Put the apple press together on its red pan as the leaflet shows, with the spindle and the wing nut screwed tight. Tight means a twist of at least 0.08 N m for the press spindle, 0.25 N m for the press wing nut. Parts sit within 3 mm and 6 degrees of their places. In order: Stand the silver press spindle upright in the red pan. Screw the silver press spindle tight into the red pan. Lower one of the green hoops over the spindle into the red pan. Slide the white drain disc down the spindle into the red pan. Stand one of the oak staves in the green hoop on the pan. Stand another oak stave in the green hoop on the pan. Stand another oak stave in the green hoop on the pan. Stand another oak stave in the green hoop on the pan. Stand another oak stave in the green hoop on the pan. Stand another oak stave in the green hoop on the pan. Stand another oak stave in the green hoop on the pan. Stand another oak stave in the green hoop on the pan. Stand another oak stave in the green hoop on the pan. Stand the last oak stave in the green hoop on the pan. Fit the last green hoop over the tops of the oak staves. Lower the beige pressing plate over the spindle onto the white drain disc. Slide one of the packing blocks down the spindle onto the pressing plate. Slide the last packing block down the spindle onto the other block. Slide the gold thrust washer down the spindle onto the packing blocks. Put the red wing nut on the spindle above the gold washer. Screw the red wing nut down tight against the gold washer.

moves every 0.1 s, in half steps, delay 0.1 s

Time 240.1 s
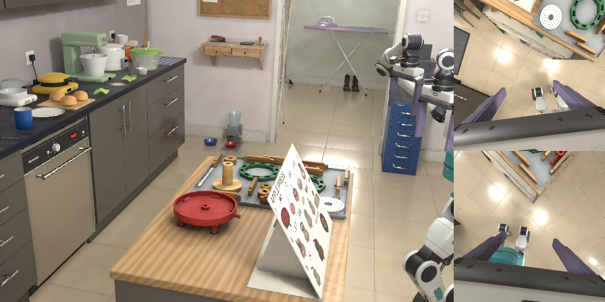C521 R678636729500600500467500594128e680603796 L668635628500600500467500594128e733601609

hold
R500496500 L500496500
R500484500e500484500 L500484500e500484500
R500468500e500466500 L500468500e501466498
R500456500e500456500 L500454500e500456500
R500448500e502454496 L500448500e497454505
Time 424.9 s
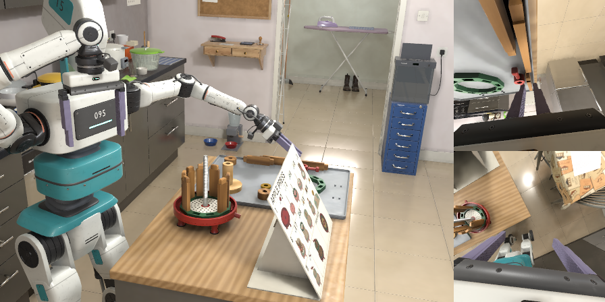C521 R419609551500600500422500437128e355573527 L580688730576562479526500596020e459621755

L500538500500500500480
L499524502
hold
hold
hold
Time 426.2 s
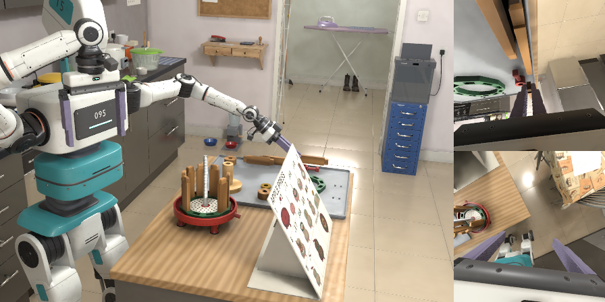C521 R419609551500600500422500437128e355573527 L579687729575562479529497596011e458621756

L461440450535538494500
L459448446538540493500
L459454446538542493500
L460458444535542494500
L460462444535542494500
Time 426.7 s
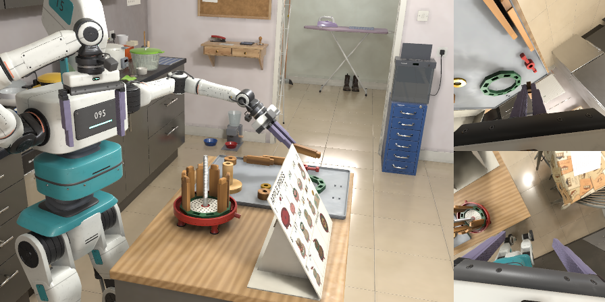C521 R419609551500600500422500437128e355573527 L569670716571566475557466574011e451619760

L460464444534542491500
L459468446534544491500
L459470446534544491500
L459472446532544490500
L460476447531544489500
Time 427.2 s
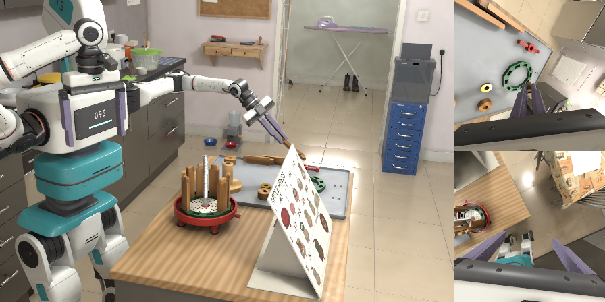C521 R419609551500600500422500437128e355573527 L558661701565570471575442531011e450619761

L460478447531544489500
L460480444531544489500
L459484446531544489500
L459486446529544488500
L459486446527546487500
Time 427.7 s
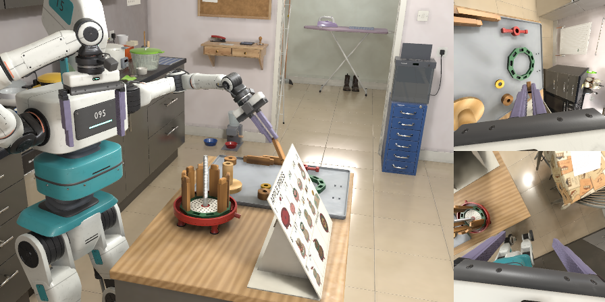C521 R419609551500600500422500437128e355573527 L547655687560573466571433480011e452618759

L459488446527546487500
L459490446527546487500
L459492446526546485500
L459492446526546485500
L460494447525548484500
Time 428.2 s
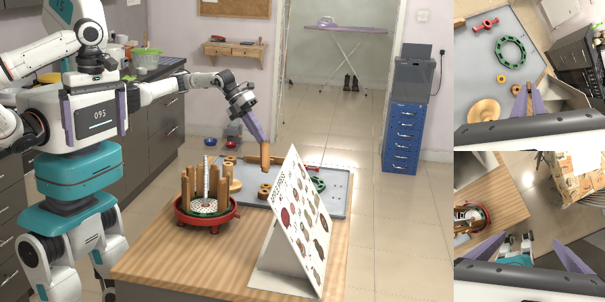C521 R419609551500600500422500437128e355573527 L536652672553575461544436436011e456618757

L460494447524548485500
L460496447524546485500
Re500500500 L463496446523546483500e525490479
L466498445521548482500
L468496445519548481500
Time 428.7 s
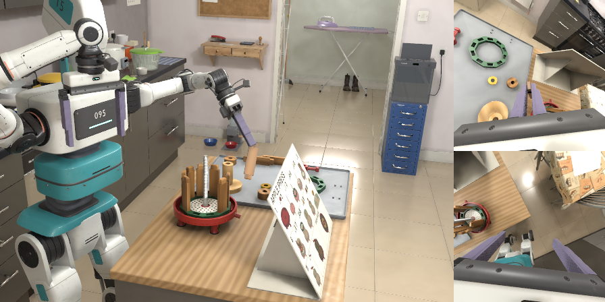C521 R419609551500600500422500437128e355573527 L525651657547577457501451413011e463617752

L468500445521548482500
L468498445519548481500
L467498444518548480500
L462498443518548480500
L455500444516548479500
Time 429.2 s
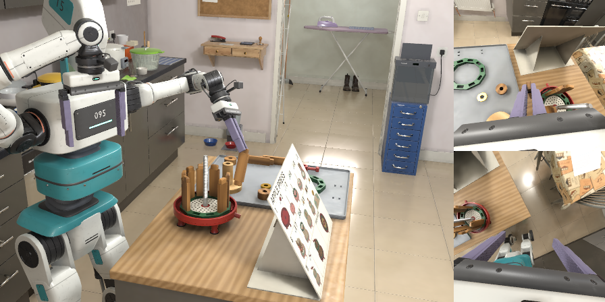C521 R419609551500600500422500437128e355573527 L517650642540578452453473416011e470615744

L450500448516548479500
L448502454514546478500e518488471
L449506459512542482500e515488476
L465520472508530489500
L483530486503516495500
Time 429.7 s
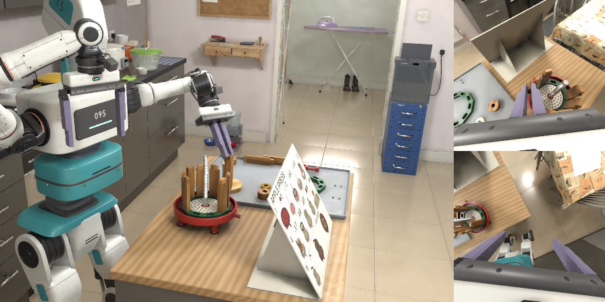C521 R419609551500600500422500437128e355573527 L504651628533579448418497442011e476613737

L493522496
L497508501500500500500
hold
hold
hold
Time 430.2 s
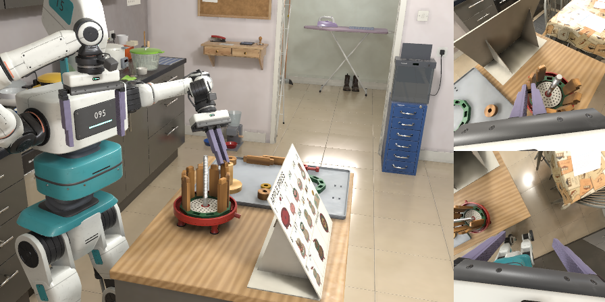C521 R419609551500600500422500437128e355573527 L501655626532579447415500448011e477614736

hold
L500504500501500498500
L500508500
L499512502
L499512502
L500510500
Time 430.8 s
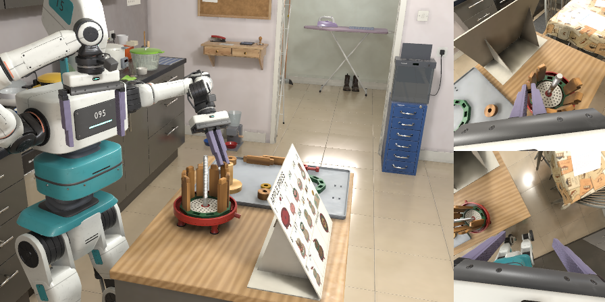C521 R419609551500600500422500437128e355573527 L501657626532579448415500448011e477615736

L500510500
L500510500
L502510501
L502508501
L500508500
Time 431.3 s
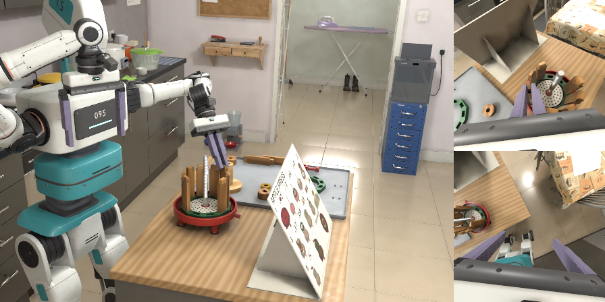C521 R419609551500600500422500437128e355573527 L501659626532579447415500448011e477615737

L500510500
L500510500
L500508500
hold
hold
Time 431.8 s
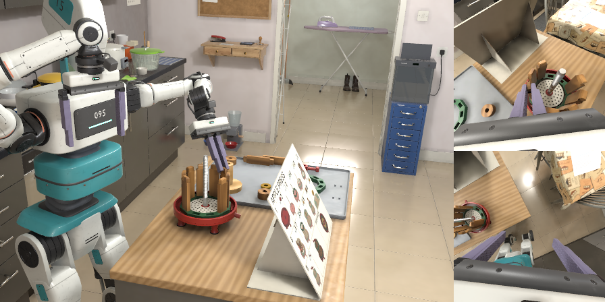C521 R419609551500600500422500437128e355573527 L501661626532579447415500448011e477616737

L500500500500500500500
hold
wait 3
L501500498500500500514
L501500498500500500507
hold
